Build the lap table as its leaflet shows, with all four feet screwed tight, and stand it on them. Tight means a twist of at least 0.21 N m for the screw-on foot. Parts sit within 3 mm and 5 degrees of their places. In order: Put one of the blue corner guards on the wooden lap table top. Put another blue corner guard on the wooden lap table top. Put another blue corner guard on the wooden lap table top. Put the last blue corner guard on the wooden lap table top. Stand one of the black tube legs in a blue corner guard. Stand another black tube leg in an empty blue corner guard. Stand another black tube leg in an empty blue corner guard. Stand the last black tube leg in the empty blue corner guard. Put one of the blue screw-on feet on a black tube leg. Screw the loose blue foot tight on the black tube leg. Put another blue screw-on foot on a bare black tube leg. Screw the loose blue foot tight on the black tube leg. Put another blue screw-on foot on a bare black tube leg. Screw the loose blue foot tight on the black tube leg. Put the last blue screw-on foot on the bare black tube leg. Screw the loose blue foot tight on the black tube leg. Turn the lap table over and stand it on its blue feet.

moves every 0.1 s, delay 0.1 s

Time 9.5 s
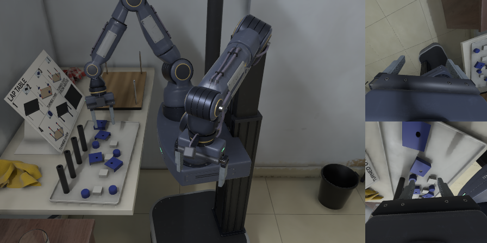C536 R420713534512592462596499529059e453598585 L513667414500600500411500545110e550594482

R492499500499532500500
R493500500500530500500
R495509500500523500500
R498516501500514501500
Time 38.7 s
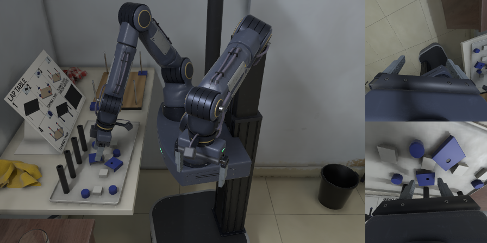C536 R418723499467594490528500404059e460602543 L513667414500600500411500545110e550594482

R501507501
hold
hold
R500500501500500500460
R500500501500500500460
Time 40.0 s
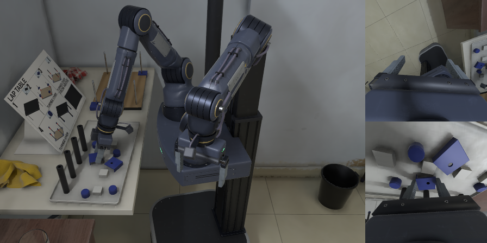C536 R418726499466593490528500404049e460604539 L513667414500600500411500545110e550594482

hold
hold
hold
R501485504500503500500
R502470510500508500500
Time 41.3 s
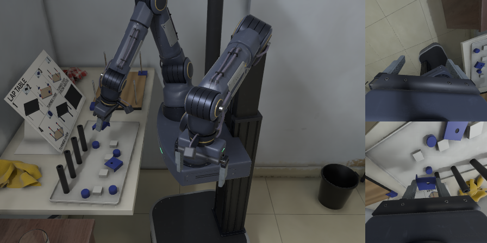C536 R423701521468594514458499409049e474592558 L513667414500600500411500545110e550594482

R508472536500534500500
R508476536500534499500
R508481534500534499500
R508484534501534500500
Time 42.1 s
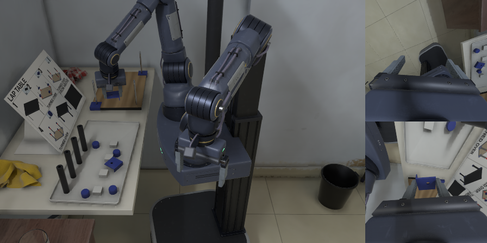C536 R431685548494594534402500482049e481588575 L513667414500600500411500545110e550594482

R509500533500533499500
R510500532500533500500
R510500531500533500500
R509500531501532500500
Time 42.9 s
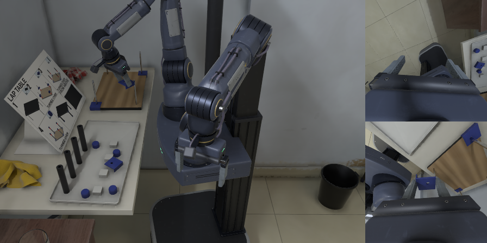C536 R439685574524594525429500570049e484589591 L513667414500600500411500545110e550594482

R508501530500533500500
R508502530500533500500
R508504528500531500500
R507508526501529500500
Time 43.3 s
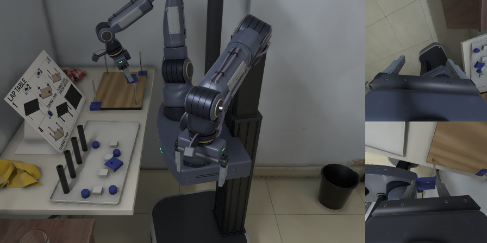C536 R443685586533594510469500595049e487591602 L513667415500600500411500545110e550594482

R505513517501519500500
R501516508500509500500
R500511502
R500505500
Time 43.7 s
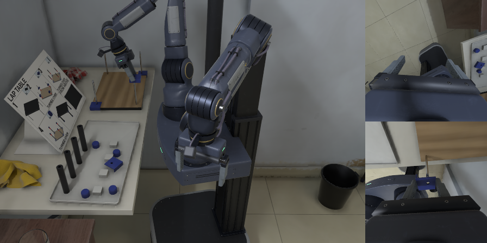C536 R445690593535594501498500600049e489592605 L513666415500600500411500545110e550594482

hold
hold
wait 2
R500500499
R500500498
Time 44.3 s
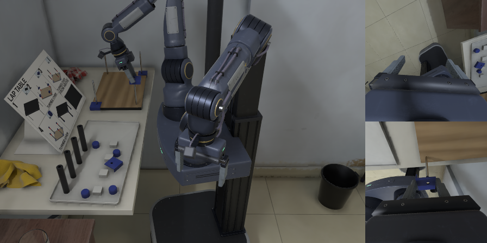C536 R445691593535594500498500600049e488591603 L513667415500600500411500545110e550594482

hold
hold
hold
R499501502
R499503503
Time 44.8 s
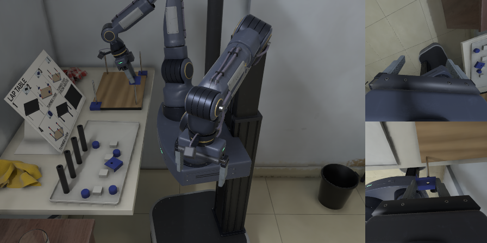C536 R445691593535594500498500600049e488591603 L513667415500600500411500545110e550594482

R499503502
hold
hold
hold
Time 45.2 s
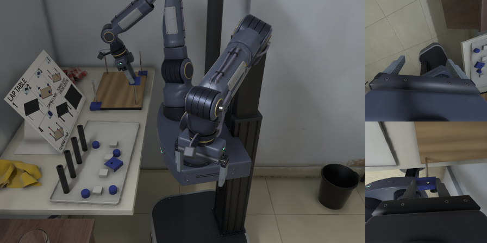C536 R444692593535594500498500600049e486591601 L513667415500600500411500545110e550594482

hold
R501500499
hold
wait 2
R500502500
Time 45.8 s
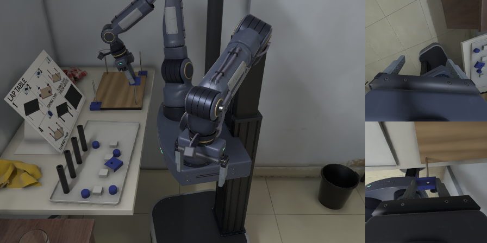C536 R445693593535594500498500600049e486591601 L513667415500600500411500545110e550594482

R500504501
R501505501
R501504501e497498491
Re497499492
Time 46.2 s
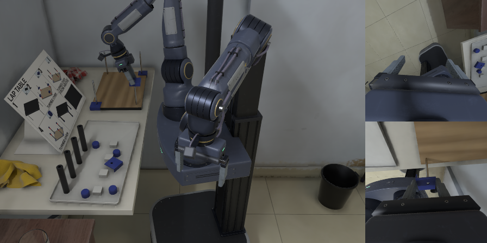C536 R445694593535594500499500600049e485591600 L513667414500600500411500545110e550594482

hold
R500500500
hold
R500502500
R499510500
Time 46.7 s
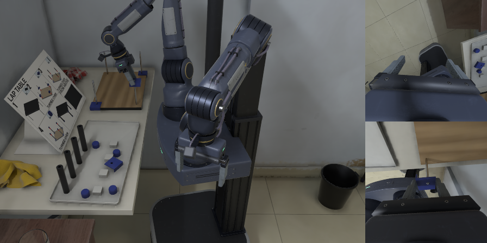C536 R445695593535594500498500600049e485590598 L513667415500600500411500545110e550594482

R499521500
R500534500
R501543500
R501544500
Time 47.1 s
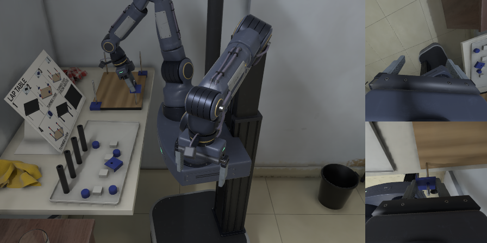C536 R445705593535594500498500600049e476590588 L513667414500600500411500545110e550594482

R501539500
R501531500
R500522500
R500516500
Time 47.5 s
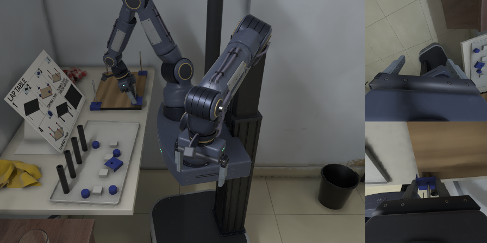C536 R445720593535594500498500600049e458595579 L513667414500600500411500545110e550594482

R501513500
R501507500
hold
hold
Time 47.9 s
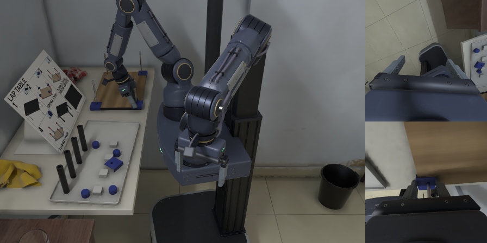C536 R445725593535594500498500600049e452598578 L513667414500600500411500545110e550594482

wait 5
R500500501500500500515
R500500501500500500512
hold
R501499500
hold
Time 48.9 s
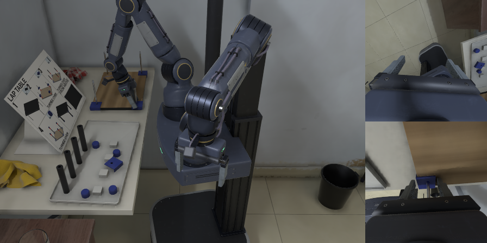C536 R445725593535594500498500600064e452598578 L513667414500600500411500545110e550594482

hold
hold
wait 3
R500485500
R500467501
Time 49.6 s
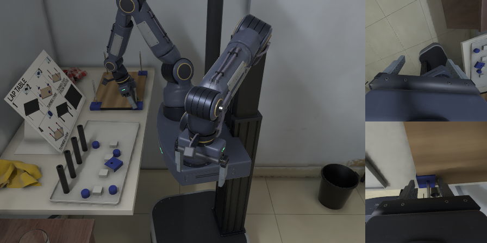C536 R445725593535594500498500600061e452598578 L513667414500600500411500545110e550594482

R499449501
R499438501
R500432496500499500500
R500432488500496500500
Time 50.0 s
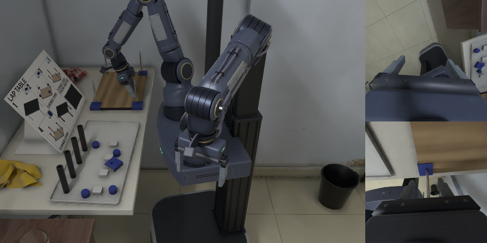C536 R444707593534594500498500600061e472590586 L513667414500600500411500545110e550594482

R500445471501492500500
R498461454501487500500
R498479438501483500500
R498493431500482500503e488488441
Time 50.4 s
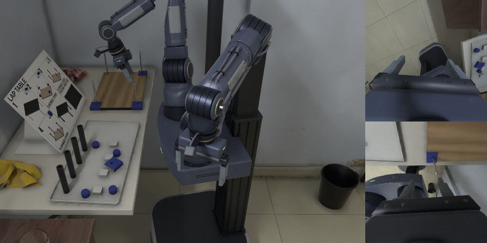C536 R443684583532594504487500599061e488591604 L513666415500600500411500545110e550594482

R499501428499481500500e489490431
R499503429499481501500
R497504429498481501500
R496504428498481501495
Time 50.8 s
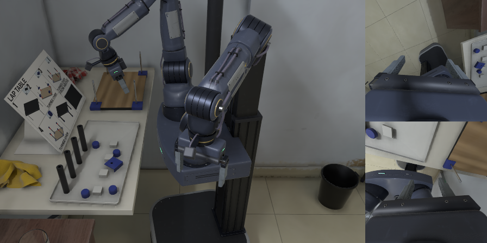C536 R441683555530595513462499593064e483588579 L513667414500600500411500545110e550594482

R497509431498482501500
R498517434498483501500
R497527437498483501505e490518443
R495535441498484501500e489523443
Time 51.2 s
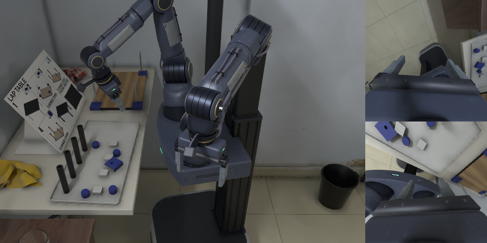C536 R438686526524595519440499580064e478591556 L513667414500600500411500545110e550594482

R495541443498484501500
R495542444498485501500
R495541444498485501500
R495539448498486501500
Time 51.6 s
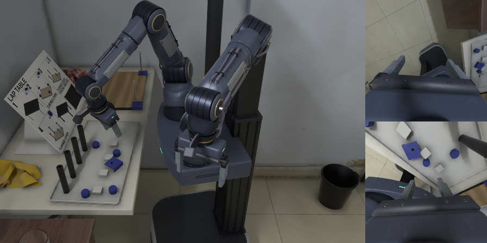C536 R435702503519596523424500564059e472602534 L513667414500600500411500545110e550594482

R497535465498490501500
R500531483498495500500
R501518495499498500500
R501507499
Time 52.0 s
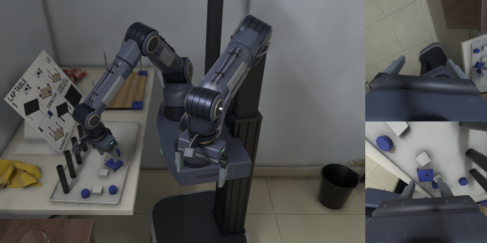C536 R433716488515596524415500553059e467614521 L513667414500600500411500545110e550594482

hold
hold
hold
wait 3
R500508503
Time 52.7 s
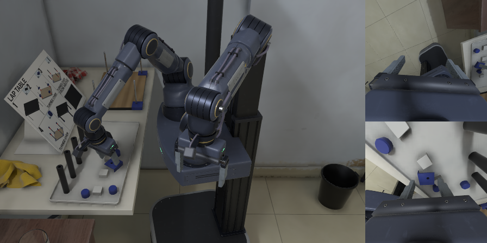C536 R434718487515596524415500552059e467615520 L513667414500600500411500545110e550594482

R501516504
R501519503e500509492
R501516501
R501510501
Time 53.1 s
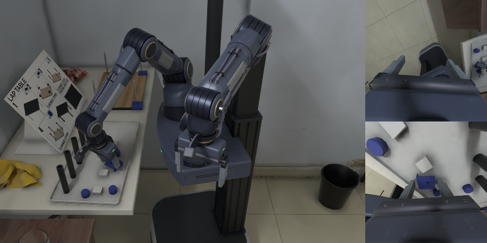C536 R434724488515596524415500552059e466617519 L513667414500600500411500545110e550594482

hold
hold
R500499501500500500460
R500499501500500500460
R500499501500500500460
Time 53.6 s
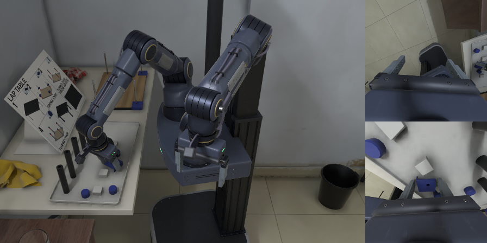C536 R434726488515596524415500552059e466619517 L513667414500600500411500545110e550594482

hold
R501499501499500500460
R501499501499500500490
R501500501500500500490
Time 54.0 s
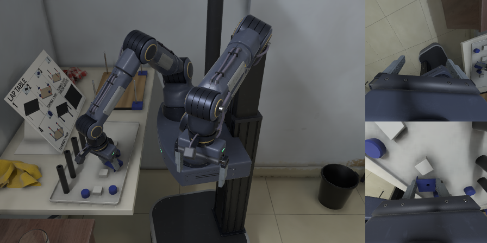C536 R434726488515596523415500552049e466619517 L513667414500600500411500545110e550594482

R500500501500500500490
hold
hold
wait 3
R500485505500503501500
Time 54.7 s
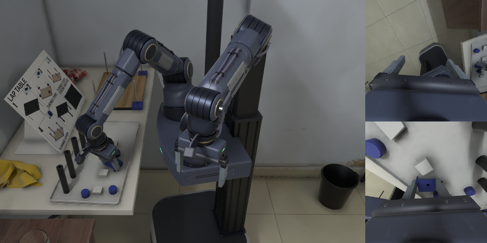C536 R434726488515596523415500552049e466618518 L513667414500600500411500545110e550594482

R499472512500507500500
R496466527500517500500
R493469542500526500500
R491471550500532500500
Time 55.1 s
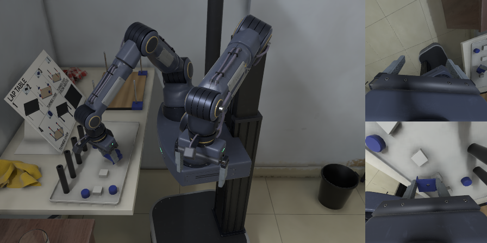C536 R433717493517596522421500562049e467612523 L513667414500600500411500545110e550594482

R490472551500533500500e501475535
R490474550501533499500e502479533
R490476549501533499500e503481533
R490480549500533500500
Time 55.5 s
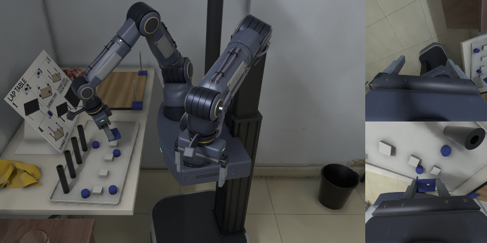C536 R430706513525596511458500591049e468601539 L513667414500600500411500545110e550594482

R489483550500533500500
R488488551500533500500
R488493550501533500500
R488494550501533500500
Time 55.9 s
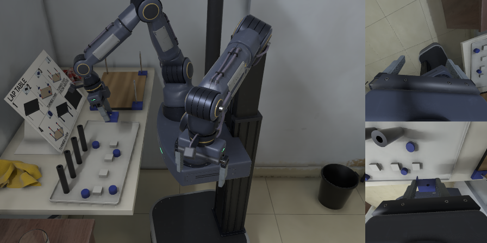C536 R426699534528596498504501600049e469595553 L513667414500600500411500545110e550594482

R488494550501532500500e499495522
R489495550500533500500e500496521
R490497549500533500500
R489496550500533500500
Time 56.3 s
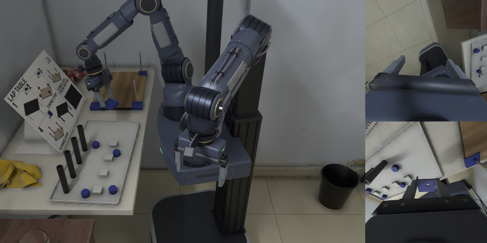C536 R422697554524596486549500587049e469592563 L513667414500600500411500545110e550594482

R488495549500532500500
R487494549500533500500
R487494550501533500500e495501512
R486493552501533500500e492502510
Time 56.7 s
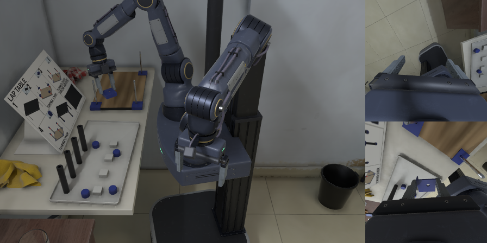C536 R418695575515596476584500555049e469591572 L513667414500600500411500545110e550594482

R486494552500533500500e489503510
R487495553500533500500e487504510
R488496552500533500500
R487496551501533500500
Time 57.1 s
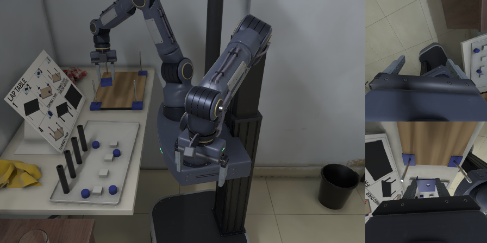C536 R413693596503596472599500511049e465592576 L513667415500600500411500545110e550594482

R486495551501534500500
R486495551500533500500
R487495552500533501500
R487495554501534501500
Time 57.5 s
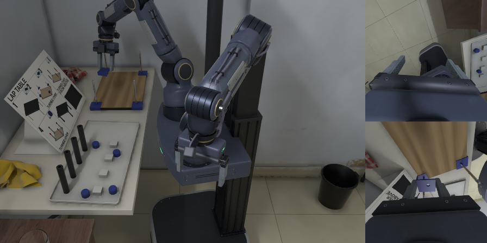C536 R408691618491596473593499464049e458596581 L513667414500600500411500545110e550594482

R487495554501534500500e476515510
R487495554500533500500e474518512
R487496553500532501500e475519515
R488495555501533501500
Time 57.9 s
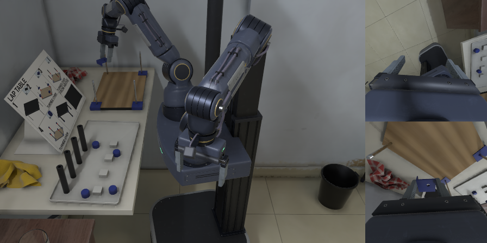C536 R404689640480596481566499425049e448602587 L513667415500600500411500545110e550594482

R489496554501533500500
R489499551501532500500
R489503546500530501500
R492509533500521501500
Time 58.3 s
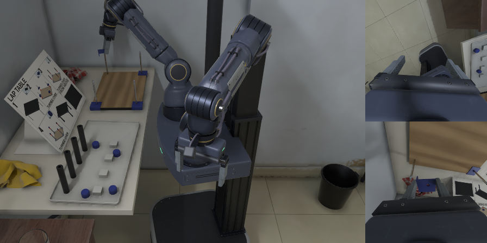C536 R400688663474596493525499403049e439611595 L513666415500600500411500545110e550594482

R496512520501513500500
R499509508
R500503501
R501499499500500501500
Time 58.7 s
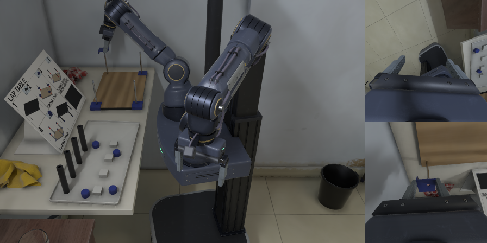C536 R398692673473596499503500400049e435617600 L513666415500600500411500545110e550594482

hold
hold
R501501499
R501502498
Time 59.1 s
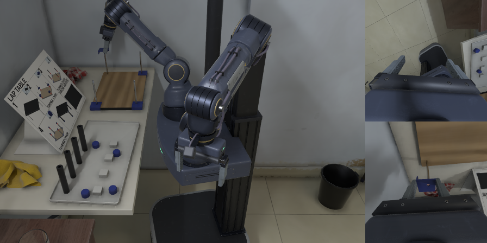C536 R398692673472596499503500400049e435616600 L513666415500600500411500545110e550594482

R501502498
hold
hold
hold
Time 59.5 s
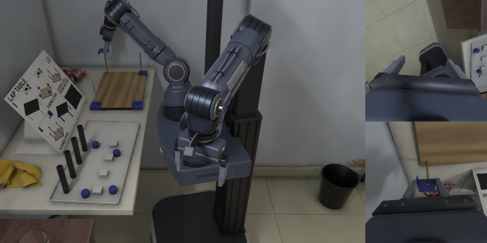C536 R398693672472596499503500400049e435616599 L513666415500600500411500545110e550594482

hold
hold
R501499499
R501499498
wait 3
R501499501
hold
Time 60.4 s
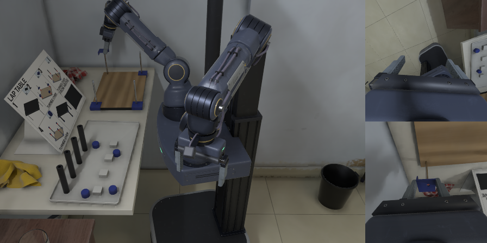C536 R398693672472596499503500400049e435616599 L513666415500600500411500545110e550594482

R501499501
hold
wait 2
R501501500
R501503500
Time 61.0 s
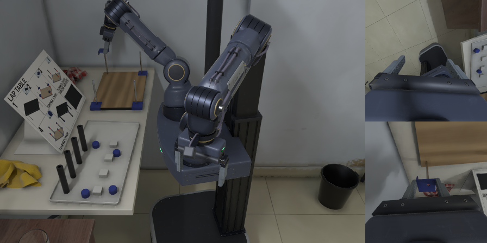C536 R398693672472596499503500400049e435616600 L513666415500600500411500545110e550594482

R501505500
R501505500
hold
hold
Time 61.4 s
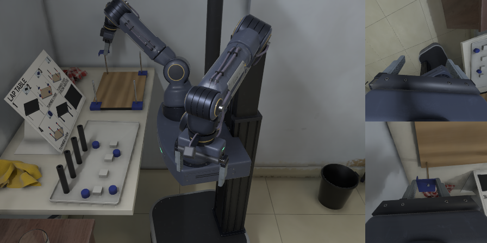C536 R398695672472596499503500400049e435617600 L513666415500600500411500545110e550594482

hold
R501510499e494506499
R501523499
R501536499
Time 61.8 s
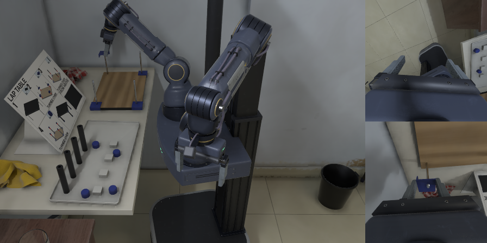C536 R398698672472596499503500400049e434618600 L513666415500600500411500545110e550594482

R501542499
R501543500
R500538501
R500531501e490518505
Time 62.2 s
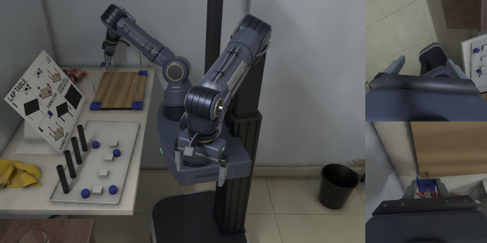C536 R398715672472596499503499400049e430624602 L513666415500600500411500545110e550594482

R500522500
R501516500
R500512499
R501507499
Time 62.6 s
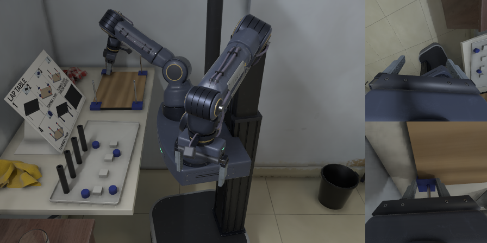C536 R398724672472596499503500400049e427630605 L513666415500600500411500545110e550594482

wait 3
R500499500500500500514
R500499500500500500512
hold
hold
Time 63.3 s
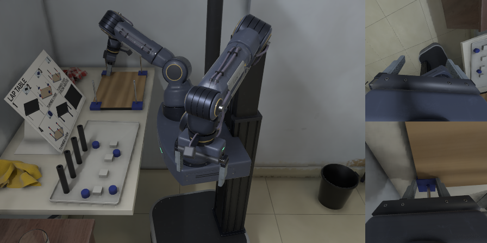C536 R398725672472596499503500400049e426631605 L513666415500600500411500545110e550594482

hold
hold
hold
hold
R501483500
